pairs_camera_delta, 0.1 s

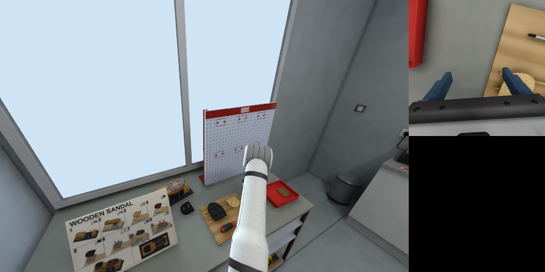R 306 399 946, 9 90 42, -71 35 -61, 93. Base. Camera 843, 0 -90 -43

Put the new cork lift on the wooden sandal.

position x=-62 y=+8 z=-10 rotation rx=+1.0 ry=+9.0 rz=+8.1 | base forward=+0 left=+0 turn_left=+0.0
